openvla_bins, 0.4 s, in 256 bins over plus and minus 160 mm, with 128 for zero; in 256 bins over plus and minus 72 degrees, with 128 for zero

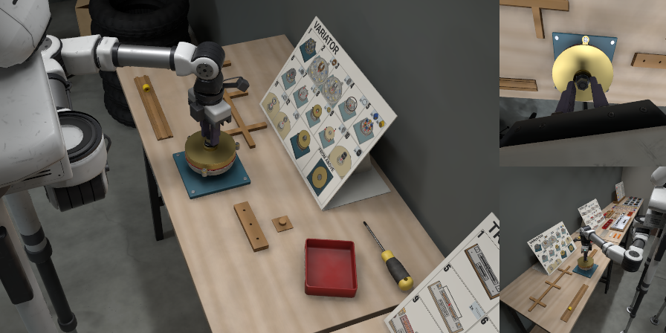R -96 -75 1491, -3 69 72, 61 58 -53, 28. Base. Camera 1982, 3 -70 -72

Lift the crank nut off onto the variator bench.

128 128 128 128 119 119 0 128 128 128
